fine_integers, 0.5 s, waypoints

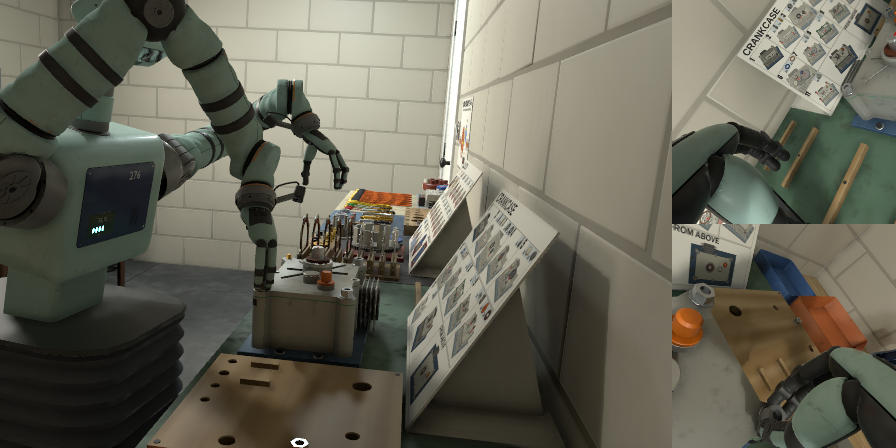R 400 -32 978, 0 1 -100, 46 -89 -1, 11, tips 13 27 104, 18 50 105, 3 51 106. L 365 361 1093, 0 0 -100, -98 19 -1, 66, tips 13 0 105, 20 -79 106, 5 -78 105. Camera 741 -872 1241, -26 95 -18, 96 28 6
39967,-3176,97847,-30469,-7372,8,1092,1294,2664,10422,1845,4971,10480,278,5060,10573,36488,36116,109264,-19928,24257,-73,6606,1278,3,10470,1992,-7880,10569,509,-7847,10513

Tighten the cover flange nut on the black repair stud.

39833,-3070,97799,-28353,-13423,-18,1747,1333,2406,10474,1865,5417,10512,275,5462,10587,36475,36131,109269,-19927,24253,-72,6622,1303,46,10482,1990,-7893,10567,590,-7861,10523
